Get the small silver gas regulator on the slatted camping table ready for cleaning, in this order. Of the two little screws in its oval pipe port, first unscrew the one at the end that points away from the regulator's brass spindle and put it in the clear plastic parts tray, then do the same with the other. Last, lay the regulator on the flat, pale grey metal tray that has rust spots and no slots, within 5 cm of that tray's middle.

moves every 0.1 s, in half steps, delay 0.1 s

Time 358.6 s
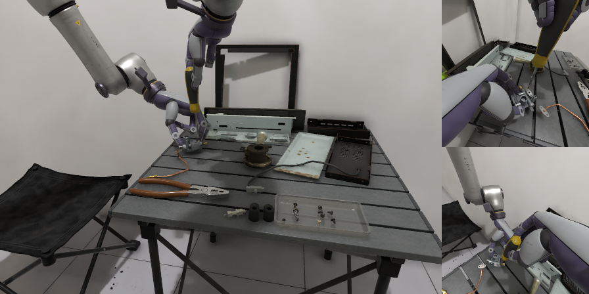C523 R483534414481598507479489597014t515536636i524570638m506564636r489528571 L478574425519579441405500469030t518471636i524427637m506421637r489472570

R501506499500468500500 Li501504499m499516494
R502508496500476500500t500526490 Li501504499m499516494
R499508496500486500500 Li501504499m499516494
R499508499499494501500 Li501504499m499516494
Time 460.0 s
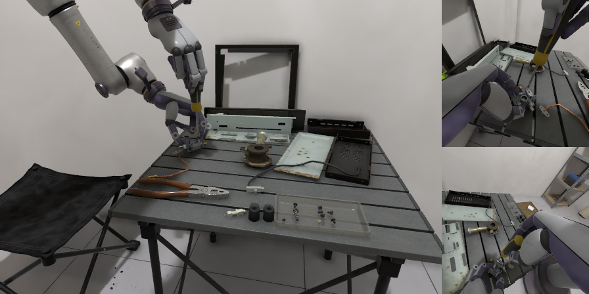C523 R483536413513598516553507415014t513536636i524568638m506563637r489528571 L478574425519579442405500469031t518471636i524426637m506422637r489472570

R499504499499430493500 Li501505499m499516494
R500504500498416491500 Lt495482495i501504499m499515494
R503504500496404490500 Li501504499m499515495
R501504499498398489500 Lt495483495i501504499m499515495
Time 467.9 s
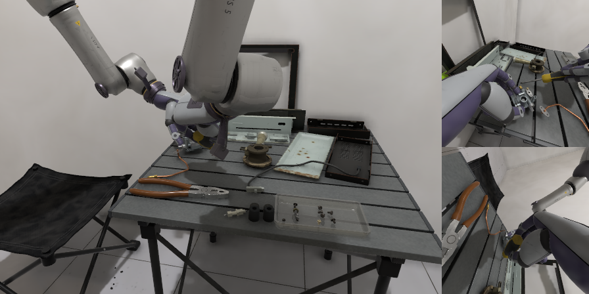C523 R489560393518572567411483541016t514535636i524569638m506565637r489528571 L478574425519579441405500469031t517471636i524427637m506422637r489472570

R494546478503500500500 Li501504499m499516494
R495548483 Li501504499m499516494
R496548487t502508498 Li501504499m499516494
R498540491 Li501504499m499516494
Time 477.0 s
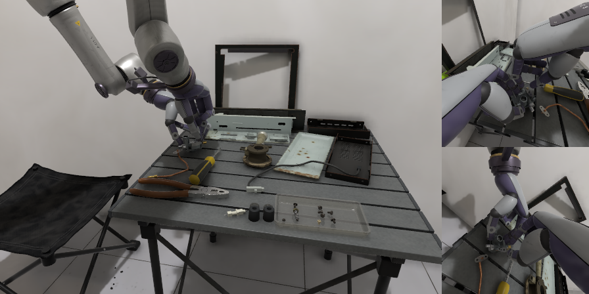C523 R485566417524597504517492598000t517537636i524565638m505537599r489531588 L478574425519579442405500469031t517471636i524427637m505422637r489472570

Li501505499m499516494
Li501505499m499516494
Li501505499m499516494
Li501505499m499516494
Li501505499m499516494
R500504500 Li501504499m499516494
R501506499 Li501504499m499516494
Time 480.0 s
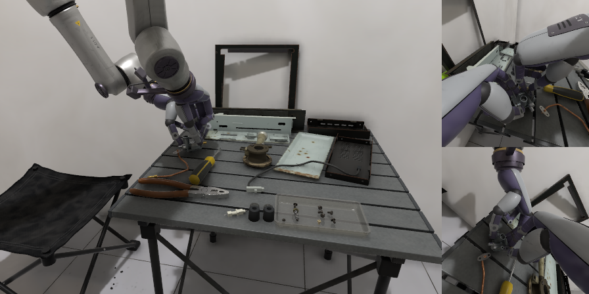C523 R486568417524597504517492598000t517540637i523558638m506537598r489530586 L478574425519579442405500469031t517471636i524427637m505422637r489472570

Rm500498495r500499495 Li501504499m499516494
Rt500508498i500495499m500498495r500499495 Lt497480494i501505499m499516494
Rt500508498i500495499m500498495r500499495 Li501505499m499516494
Rt500509497i499495498m500498495r500499495 Li501505499m499516494
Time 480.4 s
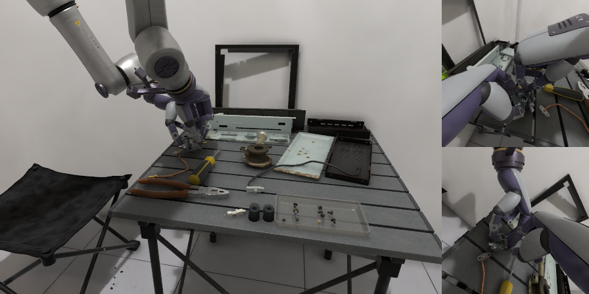C523 R486568417524597504517492598000t517542637i523555637m506537596r489528579 L478574425519579442405500469031t517471636i524427637m505422637r489472570

Rt500510497i499494498m500498495r500499495 Lt497479494i501505499m499516494
Rt500511496i499493497m500498495r500500495 Li501505499m499516494
Rm500498495r500500496 Li501505499m499516494
Rm500498495r500500496 Li501505499m499516494
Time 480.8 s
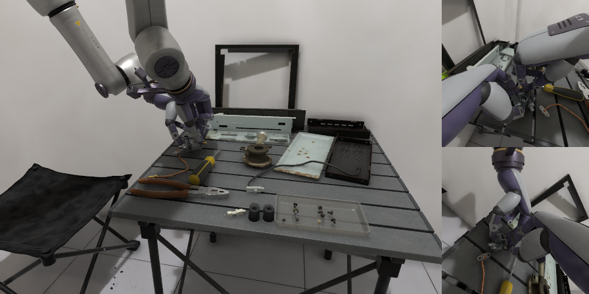C523 R486568417524597504517492598000t517543637i523554637m506536594r489528573 L478574425519579442405500469031t517471636i524427637m506422637r489472570

R500502500m500498495 Lt497480494i501505499m499516494
Rt501510497 Li501504499m499516494
R501500501m500498495 Li501504499m499515494
R501498501 Li501504499m499515494
R503494500t501509498i500494498m500498495 Li501504499m499515494
R503490500t500506499i500497499r500501501 Li501505499m499516494
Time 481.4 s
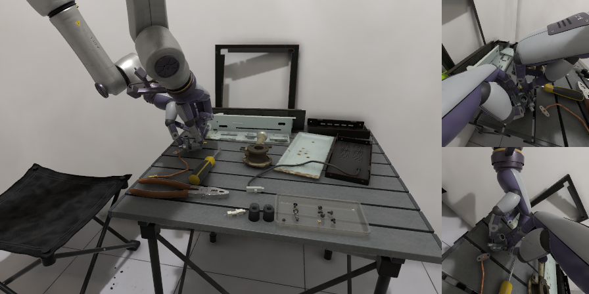C523 R486568417524597504517492598000t517543637i523554637m505536592r489528570 L478574425519579442405500469031t517471636i524426637m505422637r489472570

R504486499t500506498m500498495 Lt497479494i501505499m499516494
R504480496t500508498i499495498m500498495 Li501505499m499516494
R506472492t500509497i499493497 Li501505499m499516494
R506464486t500510497i499492497m500499495 Li501505499m499516494
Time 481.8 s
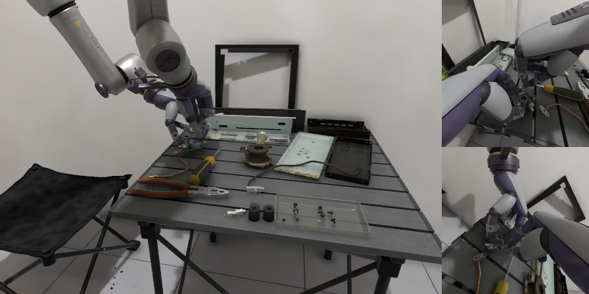C523 R486565417524597504517492598000t517543637i523555638m506535591r489528571 L478574425519579441405500469031t517471636i524426637m505422637r489472570

R508456479t500511496m500499495r500500499 Li501505499m499516494
R507452475i499492497 Li501505499m499516494
R507456475t501510497m500499495 Li501505499m499516494
R507466480t501510497 Li501505499m499516494
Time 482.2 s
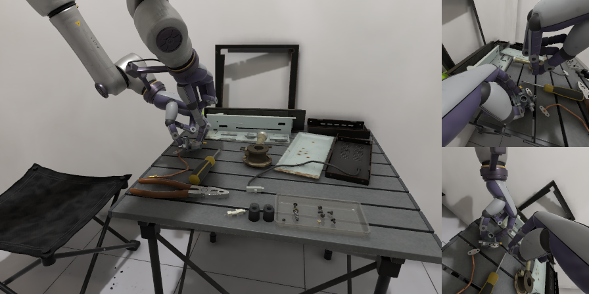C523 R488555412524597504517492598000t516544637i523555638m506535589r489528571 L478574425519579441405500469031t517471636i524426637m506422637r489472570

R505478487m500499495r500500499 Li501505499m499516494
Rm500499495 Li501505499m499516494
Ri499491496m500499495 Li501505499m499516494
Rm500499495 Li501505499m499516494
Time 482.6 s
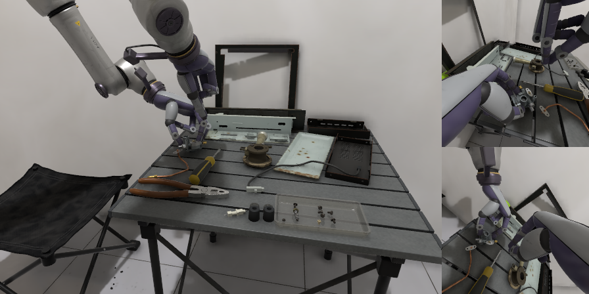C523 R489550409524597504517492598000t516544637i523554638m505535587r489528571 L478574425519579441405500469031t517471636i524426637m505422637r489472570

R500500500m500499495 Li501505499m499516494
Rt501508497i500495498m500499496 Li501505499m499516494
Rt500495501i501511503m500499499r500500501 Li501505499m499516494
Rt500472504i503530505m500500505r500500506 Li501505499m499516494
Rt498456502i505552501r500501511 Li501505499m499516494
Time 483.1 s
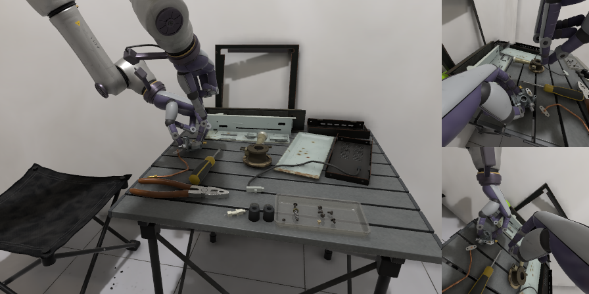C523 R489550409524597504517492598000t517543637i523559639m506534585r489528571 L478574425519579441405500469031t517471636i524426637m506422637r489472570

Rt498459500i504545499m500500509r500501513 Li501505499m499516494
Rt501469496m500502511r500502512 Li501505499m499516494
Rt501481496i501514497m500502508r500502508 Li501505499m499516494
Rm500502505 Li501505499m499516494
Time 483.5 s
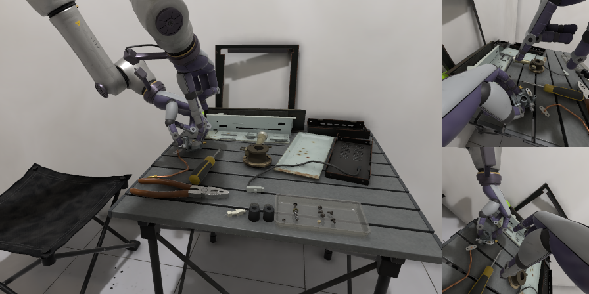C523 R489550409524597504517492598059t516496638i528609639m506535596r489529586 L478574425519579441405500469031t517471636i524426637m506422637r489472570

Li501505499m499516494
Rt500498499 Li501505499m499516494
Rt500507501i499494501 Li501505499m499516494
Rt501513501i499489501 Lt496479494i501505499m499516494
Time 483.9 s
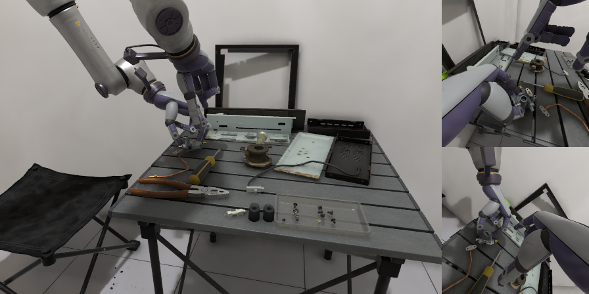C523 R489550409524597504517492598070t516489636i528614638m505536599r489530588 L478574425519579441405500469031t517471636i524426637m505422637r489472570

Rt501515501i499487501 Li501505499m499516494
Rt500512500i499490500 Li501505499m499516494
Rt500509497i499490499 Li501505499m499516494
Rt500510490i499491493 Li501505499m499516494
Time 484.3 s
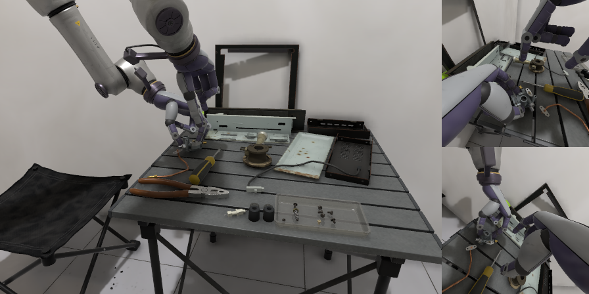C523 R489550409524597504517492598046t517505637i527600639m506536599r489530588 L478574425519579441405500469031t517471636i524426637m506422637r489472570

Rt500514480i499490486 Li501505499m499516494
Rt500511482i499488477 Li501505499m499516494
Rt500510487i500489482 Lt496480494i501505499m499516494
Rt499508493i499489489 Li501505499m499516494
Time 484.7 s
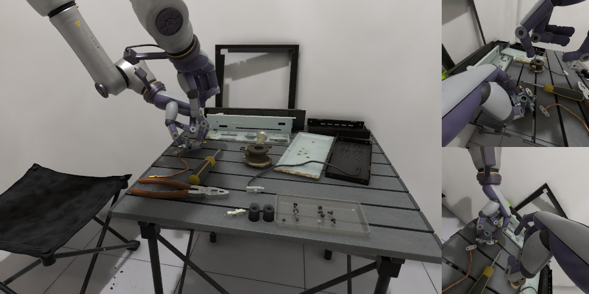C523 R489550409524597504517492598024t517520618i526585621m506536599r489530588 L478574425519579441405500469031t517471636i524427637m505422637r489472570

Rt500511496i499490497 Li501505499m499516494
Rt500511498i499490499 Li501505499m499516494
Rt500504499i499494499 Lt496479494i501505499m499516494
Rt501502498i500496497m500499498r500500498 Li501505499m499516494
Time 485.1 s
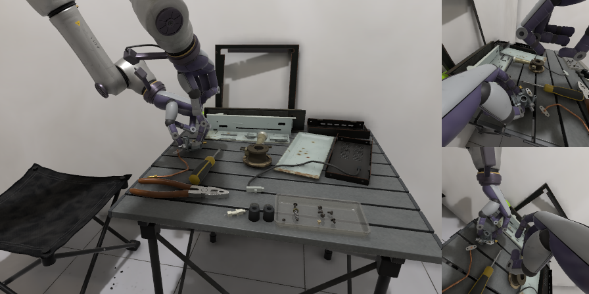C523 R489550409524597504517492598005t517532613i525572614m505536599r489530588 L478574425519579441405500469031t517471636i524427637m506422637r489472570

Rt500495500i500498500m500501500r500501500 Li501505499m499516494
Rt500501500i500496501m500501500r500500501 Li501505499m499516494
Rt500502501m500501501r500500501 Li501505499m499516494
Rt500504500 Li501505499m499516495
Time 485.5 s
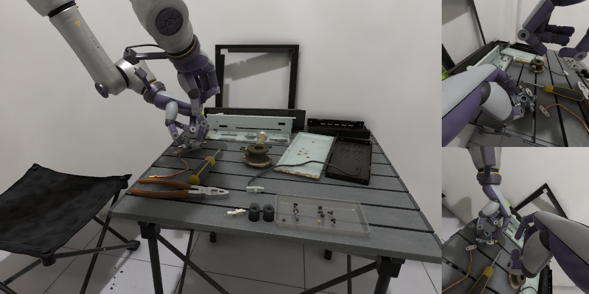C523 R489550409524597504517492598005t517531613i525569614m506537598r489531588 L478574425519579441405500469031t517471636i524427637m506422637r489472570

Rt500503499i500496498m500499499r500500499 Li501505499m499516495
Rt500509496i499490494m500498495r500499495 Li501505499m499516494
Rt500499500i500499500m500499500r500500499 Lt496480494i501505499m499516494
Rt500499501i500503502m500500501r500500501 Li501504499m499516494
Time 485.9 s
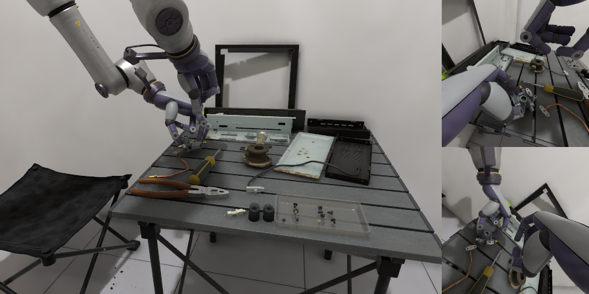C523 R489550409524597504517492598000t517538611i524561611m506536596r489530586 L478574425519579441405500469031t517471636i524426637m506422637r489472570

Rm500501503 Li501504499m499515494
Li501504499m499515494
Ri500501500 Li501504499m499516494
Rt500499502i500502503 Li501505499m499516494
Rt502493512i501511515 Li501505499m499516494
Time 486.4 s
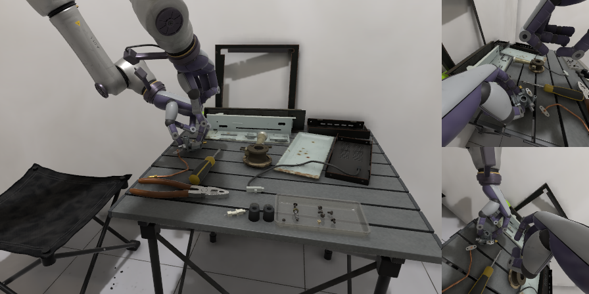C523 R489550409524597504517492598000t518535613i524567614m505536598r489531588 L478574425519579441405500469031t517471636i524426637m505422637r489472570

Rt504478521i502529524 Li501504499m499516494
Rt498464521i503537520 Li501504499m499516494
Rt496462511i503533509 Li501504499m499516494
Rt498474503 Li501504499m499516494
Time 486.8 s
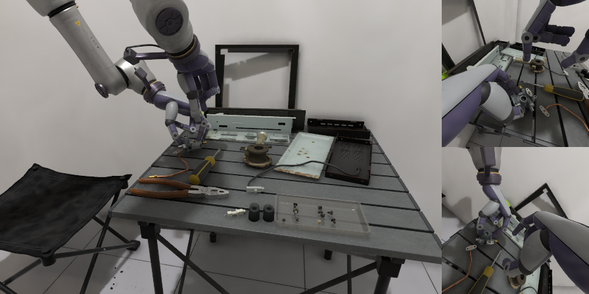C523 R489550409524597504517492598043t519508636i527599639m505536598r489531588 L478574425519579441405500469031t517471636i524426637m505422637r489472570

Rt500487499i501510498 Li501505499m499516494
Rt500495499 Li501505499m499516494
Li501504499m499516494
Lt497479494i501505499m499516494
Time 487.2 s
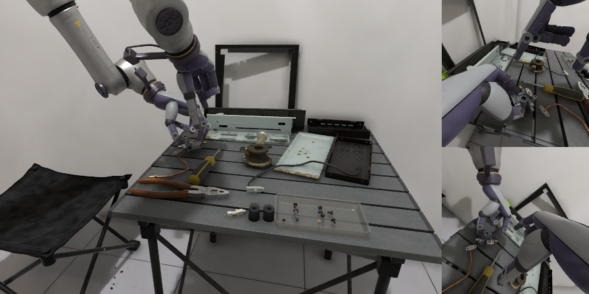C523 R489550409524597504517492598070t517489636i528613637m506536598r489531588 L478574425519579441405500469031t517471636i524426637m505422637r489472570

Ri500501500 Li501505499m499516494
Lt497478493i501505499m499516494
Li501505499m499516494
Rt500508501i499493501 Li501505499m499516494
Rt500513501i499488501 Li501505499m499517494
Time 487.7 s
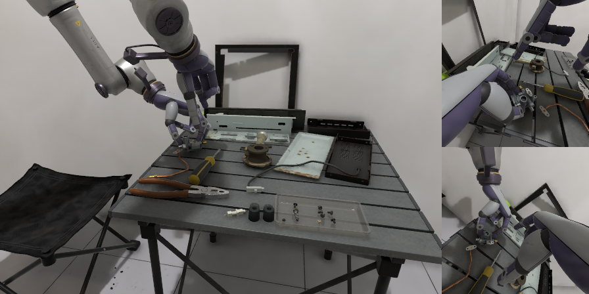C523 R489550409524597504517492598071t517488636i528615637m505536598r489531588 L478574425519579441405500469031t517471636i525426637m506422637r489472570

Rt500515501i499486501 Li501505499m499517494
Rt500513500i499489500 Lt497479494i501505499m499517494
Rt500513500i499489500 Li501505499m499517494
Rt500514500i499490500 Li501505499m499517494
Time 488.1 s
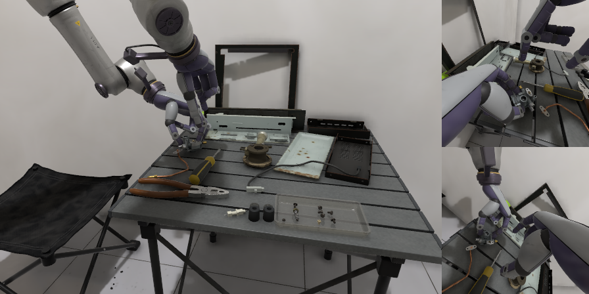C523 R489550409524597504517492598048t517504637i527600639m506536598r489531588 L478574425519579441405500469031t517471636i525426637m505422637r489472570

Rt500514500i499490500 Li501505499m499516494
Rt500511500i499490500 Li501505499m499516494
Rt500509500i499489500 Li501505499m499516494
Rt500508500i499488500 Li501505499m499516494
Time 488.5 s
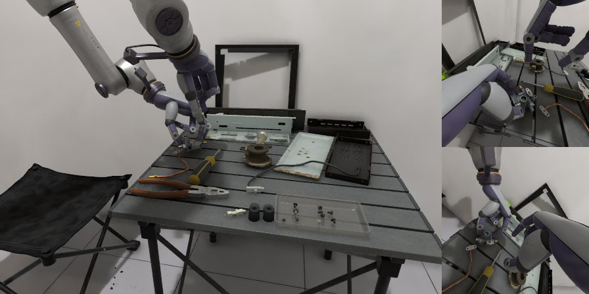C523 R489550409524597504517492598026t517519637i526588639m505536598r489531588 L478574425519579442405500469031t517471636i525426637m505422637r489472570

Rt500508500i499487500 Li501505499m499516494
Rt500509500i499486500 Lt496480494i501505499m499516494
Rt500510500i499488500 Li501505499m499516494
Rt500509500 Li501505499m499516494
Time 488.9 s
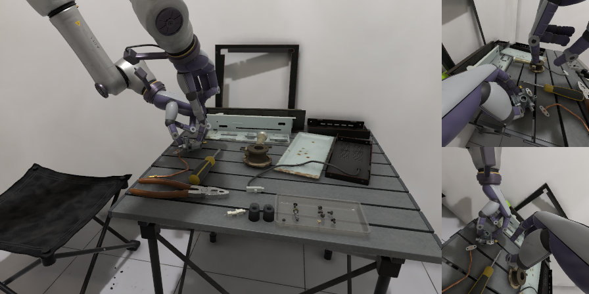C523 R489550409524597504517492598009t517529637i524572639m505536598r489531588 L478574425519579441405500469031t517471636i525426637m505422637r489472570

Rt500504499i499493498m500500499 Li501505499m499516494
Rt501516495i498482493m500498496r500499496 Li501505499m499516494
Rt500501499i500498499m500499500r500500501 Li501505499m499516494
Rt500509497i499492497m500499498r500499498 Li501505499m499516494
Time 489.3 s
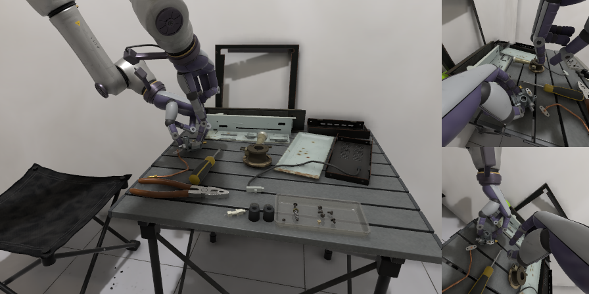C523 R489550409524597504517492598000t517538636i523560637m506536598r489530587 L478574425519579441405500469031t517471636i525426637m505422637r489472570

Rt501515495i499489495m500498495r500499495 Li501505499m499516494
Rt501518494i499485493r500499495 Li501505499m499516494
Rt501513495i499490495m500498495r500499495 Li501505499m499516494
Rt499493502i501512503m500501503r500502506 Li501505499m499516494
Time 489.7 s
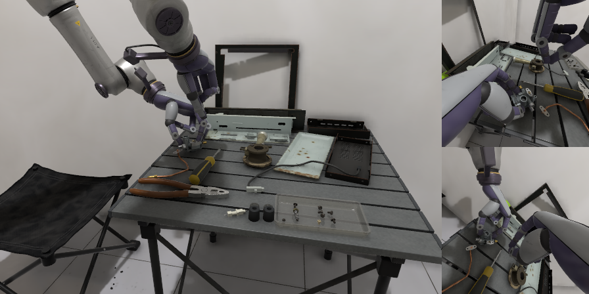C523 R489550409524597504517492598000t518543635i523554635m505536595r489529583 L478574425519579441405500469031t517471636i524426637m505422637r489472570

Rm500501503r500502506 Li501505499m499516494
Li501505499m499516494
Rm500500502 Li501505499m499516494
Ri500501501 Li501505499m499516494
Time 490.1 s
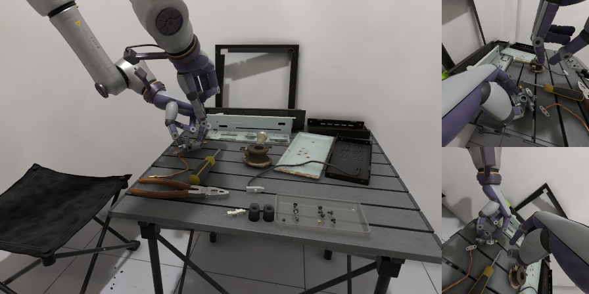C523 R489550409524597504517492598000t517538636i524565637m506536597r489531588 L478574425519579441405500469031t517471636i524426637m506422637r489472570

Li501505499m499516494
Li501505499m499516494
R499502501500502500500 Li501505499m499516494
R494508505500506503500 Li501505499m499516494
R488514511500510506500 Li501505499m499516494
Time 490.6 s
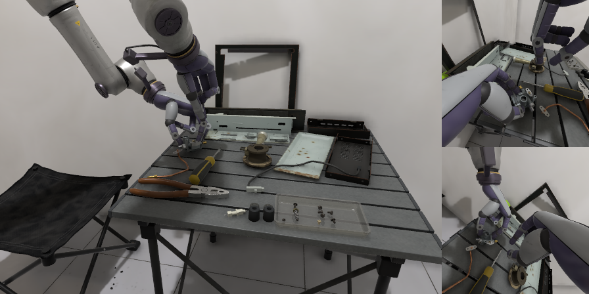C523 R488551410523597503518492598000t517537637i524566638m505536598r489531588 L478574425519579441405500469031t517471636i524426637m505422637r489472570

R482522516498516507500 Li501505499m499516494
R479528519500520508500 Li501505499m499516494
R478530517500520508500 Li501505499m499516494
R481530515501516507500 Li501505499m499516494
